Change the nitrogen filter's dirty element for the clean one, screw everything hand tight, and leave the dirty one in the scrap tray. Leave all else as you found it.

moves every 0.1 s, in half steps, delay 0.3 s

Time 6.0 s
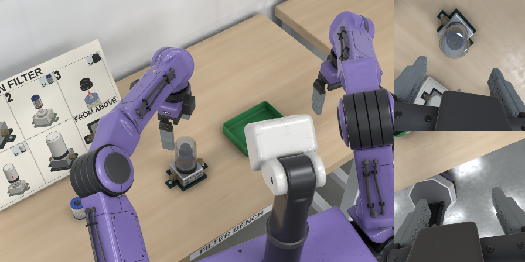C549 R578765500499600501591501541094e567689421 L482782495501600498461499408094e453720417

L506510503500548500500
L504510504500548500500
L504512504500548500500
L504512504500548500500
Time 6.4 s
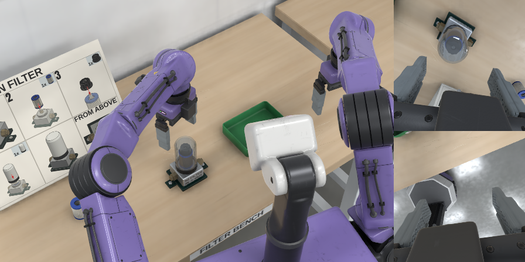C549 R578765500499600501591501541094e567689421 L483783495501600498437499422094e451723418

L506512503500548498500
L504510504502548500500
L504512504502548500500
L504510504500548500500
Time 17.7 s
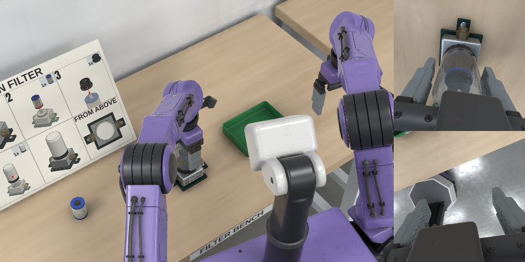C549 R578765500499600501591501541094e567690420 L488808497498600500453499588070e472721420

L502500498500642500500e454518507
L500500500500642500500
L500500500500644500500
L498500500500644500500
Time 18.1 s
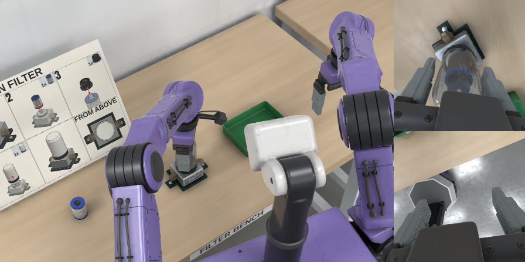C549 R578765500499600501591501541094e567690420 L488808496498600502530499596070e465723421

L500500500500644500500e460528506
L500500500500642500500
L500500500500642500500
L498500500500642500500e466534505
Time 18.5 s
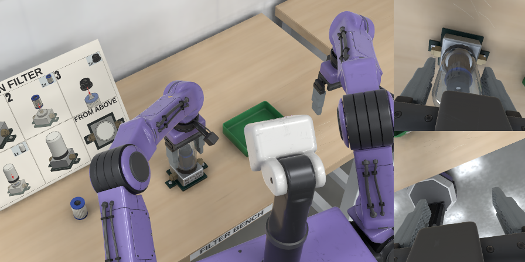C549 R578765500499600501591501541094e567690420 L488808496500600502590499543070e458726422

L500500500500642500500
L500500500500642500500
L500500500500644500500e474536505
L500500500500644502500
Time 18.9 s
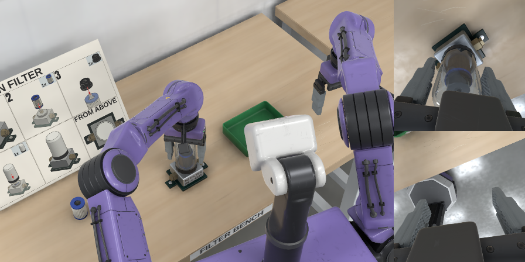C549 R578765500499600501591501541094e567690420 L487808495502600501593499463070e452732423

L500500500500644500500e476538504
L500500500500642500500
L500500500500642500500e480540504
L500500500500642500500
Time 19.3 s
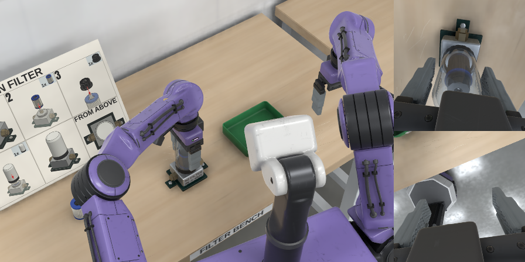C549 R578765500499600501591501541094e567690420 L487808496502600500536499407070e448738423

L500500500500642500500
L500500500500642500500e486538501
L500500500502644500500
L500500498502644500500
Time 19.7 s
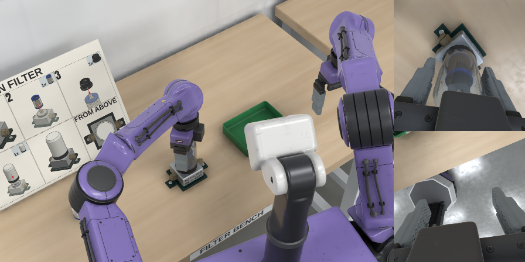C549 R578765500499600501591501541094e567689421 L487808496501600498457499410070e446744424

L500500500500644500500e492538499
L500500500500642500500
L500500500500636500500
L500500500500598500500
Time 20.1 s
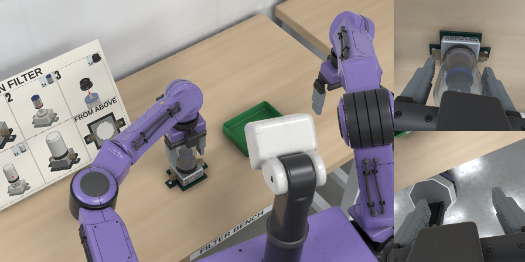C549 R578765500499600501591501541094e567689421 L487808497500600498404499471070e444749424

hold
hold
hold
hold
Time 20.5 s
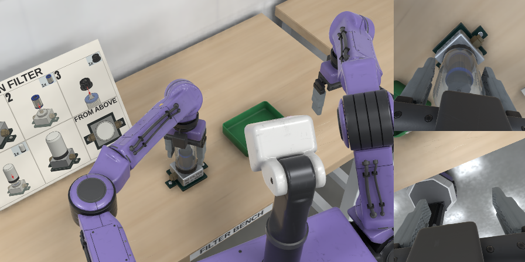C549 R578765500499600501591501541094e567690420 L487808497498600499408499539070e443754425

L500500500500500500460
L500500500500500500460
L500500500500500500460
L500500500500500500490
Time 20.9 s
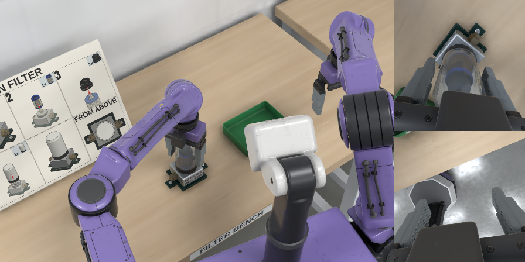C549 R578765500499600501591501541094e567690420 L487808497498600499410499543062e443754425

L500500500500500500490
L500500500500500500490
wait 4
L502500500500458500500e500496498
L502498500500414500500
L502498500500380500500e502476498
L502498500500370500500
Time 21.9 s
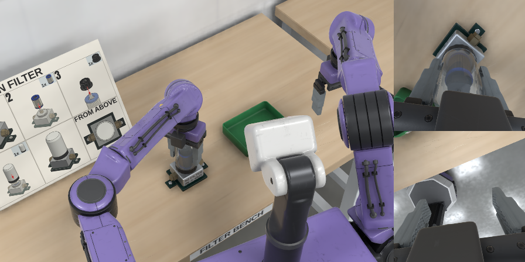C549 R578765500499600501591501541094e567690420 L487808497498600499409499543056e443754425

L502496500500368500500
L502496500500366500500e506466497
L502496500500366500500
L502496500500366500500
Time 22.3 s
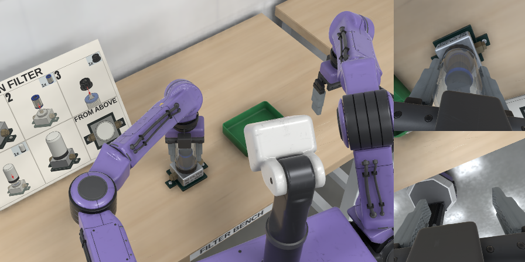C549 R577765500499600501591501541094e567689421 L487808497499600498402499479056e444749424

L502494500500366500500e512464497
L502494500500372500500
L502494500500408500500
L502494500500450500500
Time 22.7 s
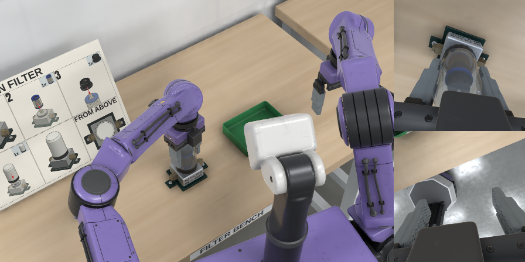C549 R577765500499600501591501541094e567689421 L486808496501600498444499417056e445743424

hold
hold
hold
L502494500500458500500
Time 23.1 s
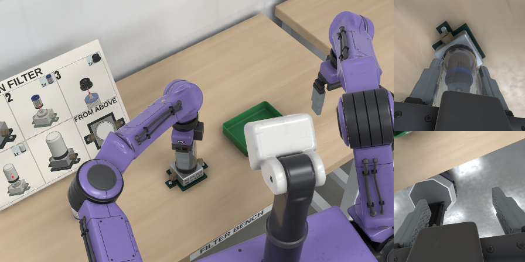C549 R577765500499600501591501541094e567689421 L486807496502600499490499400056e447740424

L502494500500416500500e512480497
L502494500500380500500
L502494500500370500500
L502494500500368500500e522468496
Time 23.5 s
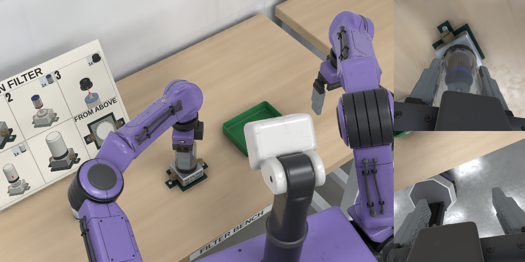C549 R577765500499600501591501541094e567689421 L486807496502600499502499400056e447738423

L502494500500366500500
L502494500500366500500
L502494500500366500500e528468495
L502494500500366500500
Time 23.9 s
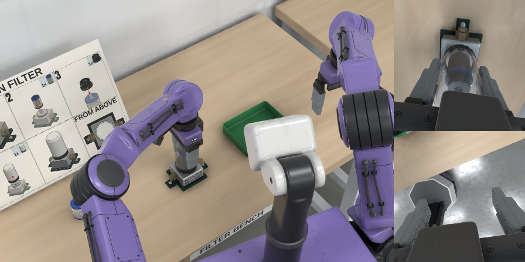C549 R577765500499600501591501541094e567690420 L487807495502600501568499427056e451733423

L502494500500374500500
L502494500500410500500
L502494500500450500500
hold
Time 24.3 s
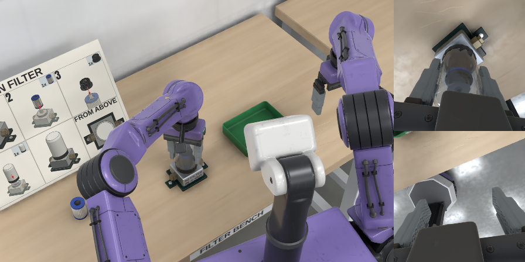C549 R577765500499600501591501541094e567690420 L487807495501600502600499495056e456728422

hold
hold
hold
L502494500500460500500e506496499
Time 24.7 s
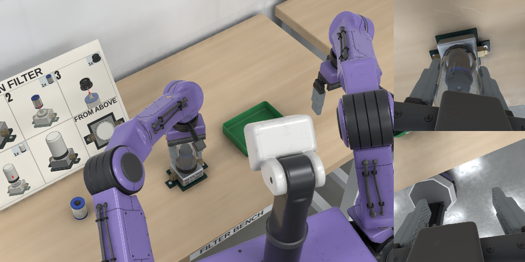C549 R577765500499600501591501541094e567690420 L488807495500600502597499526056e458727422

L502494500500416500500
L502494500500382500500
L502494500500370500500
L502494500500368500500e538480496
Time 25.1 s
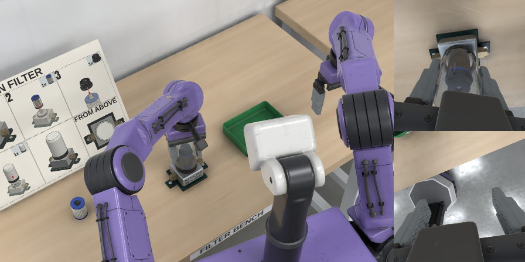C549 R577765500499600501591501541094e567690420 L488807495500600502590499543056e459726421

L502494500500366500500
L502494500500366500500
L502494500500366500500
L502494500500366500500e538488496
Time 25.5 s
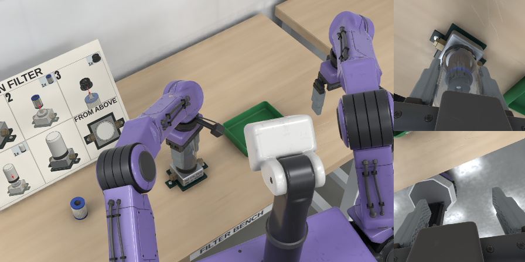C549 R577765500499600501591501541094e567690420 L488807496499600502537499593056e465722421

L500492500500374500500
L500492500500410500500
L500492500500450500500
hold
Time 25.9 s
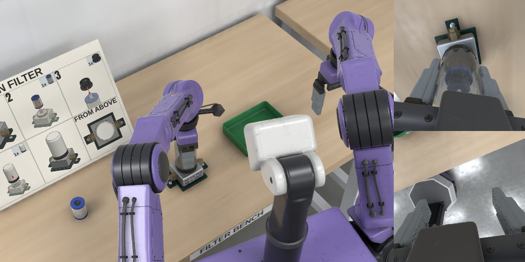C549 R577765500499600501591501541094e567689421 L488807497498600500462499593056e471720420

hold
hold
hold
L502496500500500500514
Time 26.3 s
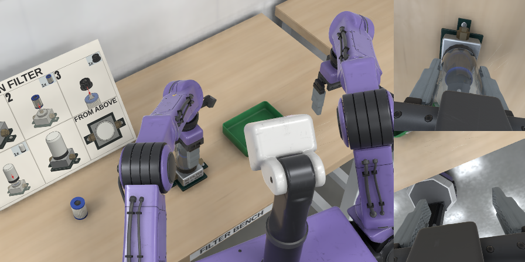C549 R577765500499600501591501541094e567689421 L488807497498600500443499582056e473720420

L502498500
hold
L500504498500510500500
L498504498500546500500
L498502498500590500500
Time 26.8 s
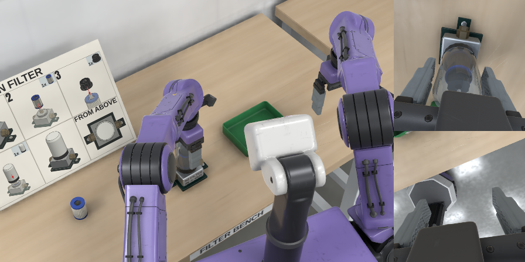C549 R578765500499600501591501541094e567689421 L488807497498600500443499582070e474720420

L500500498498624500500
L500500498498640500500e454516507
L500500500500642500500
L498500500500644500500
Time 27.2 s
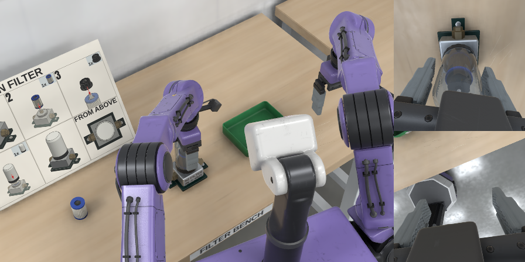C549 R578765500499600501591501541094e567689421 L488807496498600501479499598070e470720420

L498500500500642500500
L500498500500644500500e456524506
L502500500500642500500
L500500500500644500500
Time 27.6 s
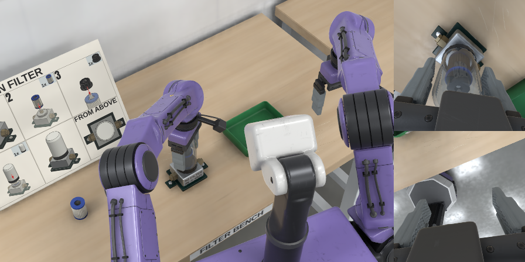C549 R578765500499600501591501541094e567689421 L488807496499600502557499582070e463723421

L500500500500642500500e462532506
L500500500500642500500
L500500500500642500500
L500500500500644500500
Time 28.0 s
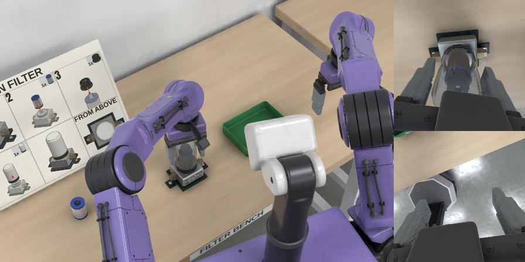C549 R578765500499600501591501541094e567689421 L488807495500600502599499514070e456727422

L500500500500644500500e470536505
L500500500500644500500
L498500500500642500500
L498500500500642500500e476538504
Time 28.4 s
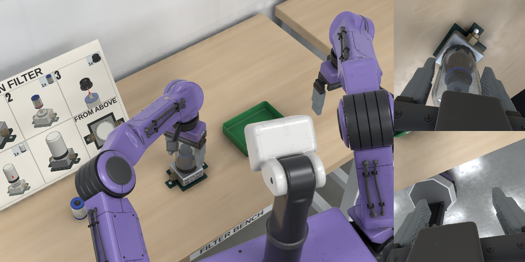C549 R578765500499600501591501541094e567690420 L487807495502600501577499437070e451733423

L500500500500642500500
L500500500500642500500
L500500500500642500500e484538504
L500500500500644500500
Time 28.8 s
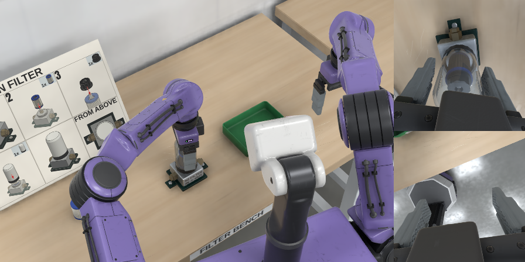C549 R578765500499600501591501541094e567690420 L487807496502600499506499400070e447739423

L500500500502644500500
L500500500502644500500e488538501
L500500500502642500500
L500500498500642500500
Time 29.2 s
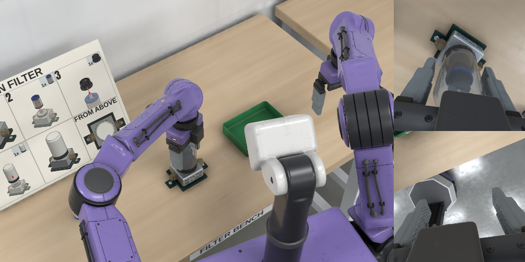C549 R578765500499600501591501541094e567689421 L487807496501600498431499428070e445745424

L500500500500642500500e494538503
L500500500500636500500
L500500500500598500500
hold
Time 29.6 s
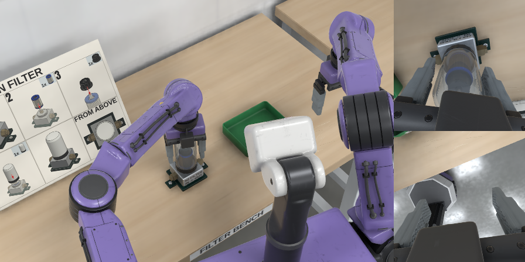C549 R578765500499600501591501541094e567690420 L487807497499600498400499501070e444751424

L500500500500518500500
hold
hold
hold
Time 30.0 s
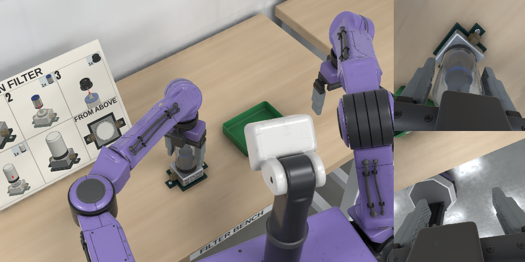C549 R578765500499600501591501541094e567689421 L487807497499600499410499543070e443754425

L500500500500500500460
L500500498500500500460
L500500498500500500460
L500500500500500500490
L500500500500500500490
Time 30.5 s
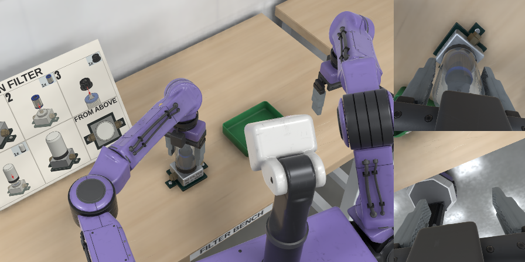C549 R578765500499600501591501541094e567689421 L487807497499600499410499543056e443754425

L500500500500500500490
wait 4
L500500498500456500500e500494500
L500498498500412500500
L500498498500376500500
L500498498500366500500e504466498
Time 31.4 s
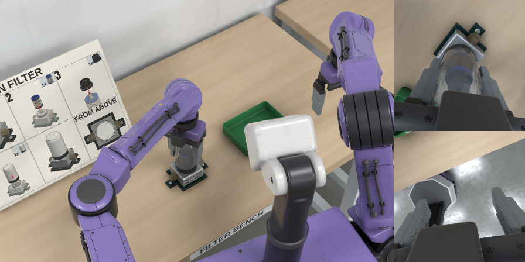C549 R578765500499600501591501541094e567689421 L487807497499600499408499539056e443754425

L500496498500364500500
L502496498500364500500e508468499
L502496498500364500500
L502494498500370500500
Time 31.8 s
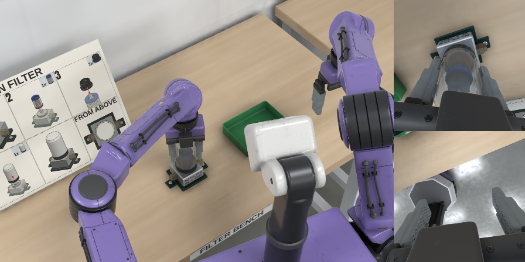C549 R578765500499600501591501541094e567690420 L487807497500600498405499468056e444749424

L502494498500406500500
Le504488500
hold
hold
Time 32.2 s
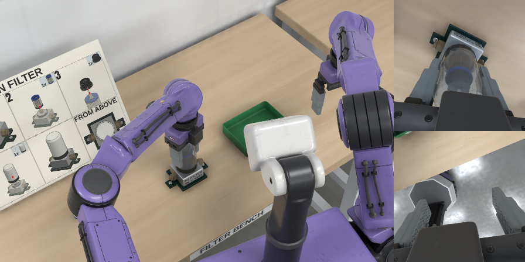C549 R577765500499600501591501541094e567690420 L486807496501600499451499413056e445743424

hold
hold
L502494498500462500500
L502494498500422500500
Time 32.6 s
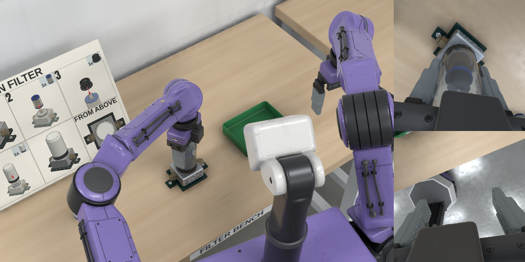C549 R577765500499600501591501541094e567690420 L486807496501600499457499410056e445743424

L502494498500392500500e514472499
L502494500500382500500
L502494500500380500500
L502494500500378500500e520468498
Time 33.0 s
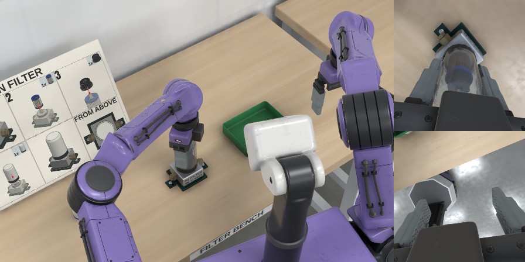C549 R577765500499600501591501541094e567690420 L486807496502600499489499401056e447740423

L502494500500378500500
L502494500500384500500
L502494500500418500500
L502496500500454500500
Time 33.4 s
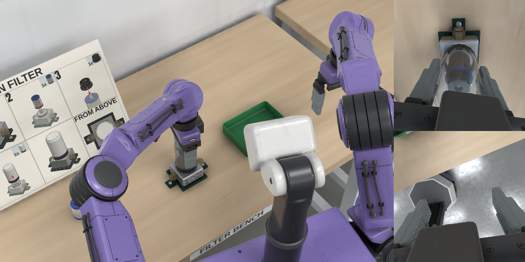C549 R577765500499600501591501541094e567690420 L487807495502600500555499417056e449735423

hold
hold
hold
hold
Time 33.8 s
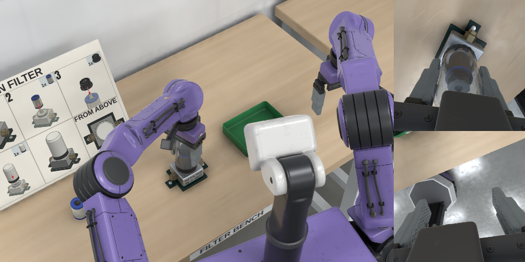C549 R577765500499600501591501541094e567689421 L487807495501600501582499442056e452732422

L502496500500464500500e504496500
L502496500500424500500
L502496500500392500500
L502494500500382500500
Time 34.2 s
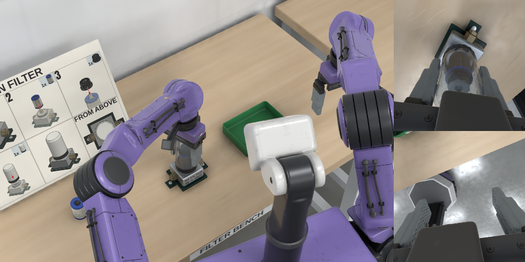C549 R577765500499600501591501541094e567689421 L487807495501600501584499446056e452732422

L502494500500380500500e528476495
L502494500500378500500
L502494500500378500500
L502494500500384500500
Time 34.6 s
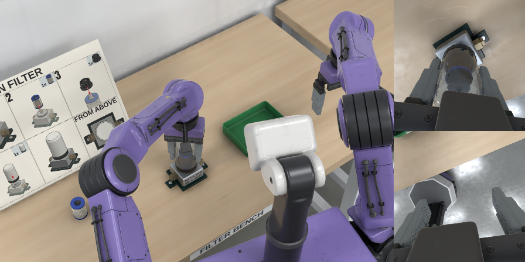C549 R578765500499600501591501541094e567690421 L487807495500600502600499506056e456728422

L502494500500418500500
L500496500500456500500
hold
hold
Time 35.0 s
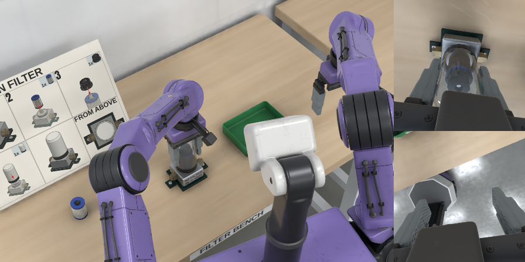C549 R578765500499600501591501541094e567690420 L488807496499600502576499565056e461724421

hold
L500496500500462500500e504496500
L500496500500422500500
L500496500500390500500
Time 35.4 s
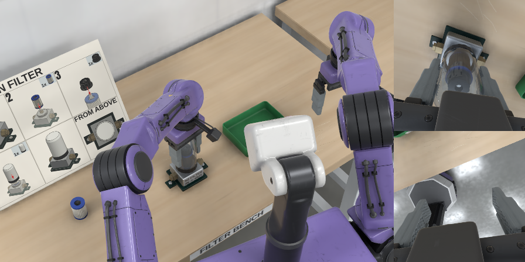C549 R578765500499600501591501541094e567690420 L488807496499600502571499570056e462724421

L500496500500382500500
L500496500500380500500
L500496500500378500500e534486495
L500496500500378500500
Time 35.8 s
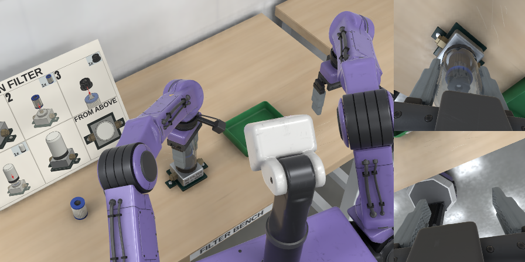C549 R578765500499600501591501541094e567690421 L488807496498600501528499596056e466722421

L500496500500384500500
L500496500500418500500
L500496500500456500500
hold
